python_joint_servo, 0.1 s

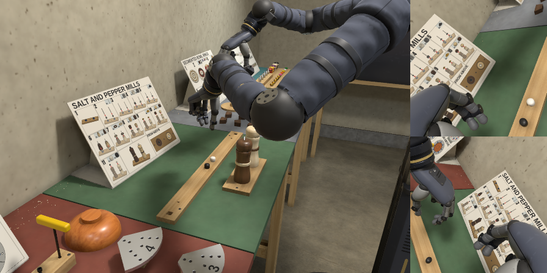R joints 71 39 -73 116 61 -67 37, 491 -40 341, -5 7 -100, 76 65 0, 68, tips 15 5 124, 24 88 126, 6 88 126, -10 40 66, -21 39 59. L joints 39 45 -55 111 46 -61 22, 506 133 211, -2 -4 -100, -83 56 0, 31, tips 15 -24 124, 24 -69 125, 7 -70 125, -10 -40 66, -21 -40 59. Torso joints 885. Base. Camera 120 1014 579, 38 -84 -39, -91 -41 2
right.servo_j([1.238, 0.687, -1.280, 2.021, 1.073, -1.163, 0.639])
right.gripper.move(0.068)
right.move_thumb(0.015, 0.005, 0.124)
right.move_index(0.024, 0.088, 0.126)
right.move_middle(0.006, 0.088, 0.126)
right.move_ring(-0.010, 0.040, 0.066)
right.move_little(-0.021, 0.039, 0.059)
left.servo_j([0.684, 0.790, -0.966, 1.935, 0.805, -1.056, 0.384])
left.gripper.move(0.031)
left.move_thumb(0.015, -0.024, 0.124)
left.move_index(0.024, -0.069, 0.125)
left.move_middle(0.007, -0.070, 0.125)
left.move_ring(-0.010, -0.040, 0.066)
left.move_little(-0.021, -0.040, 0.059)
torso.move(0.885)
base.move(0.000, 0.000, 0.000)

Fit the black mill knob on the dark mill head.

right.move_thumb(0.015, 0.006, 0.124)
left.servo_j([0.623, 0.695, -1.004, 1.844, 0.644, -1.013, 0.442])
left.gripper.move(0.030)
left.move_thumb(0.015, -0.024, 0.125)
left.move_middle(0.007, -0.069, 0.125)
left.move_ring(-0.010, -0.040, 0.065)
left.move_little(-0.022, -0.040, 0.059)
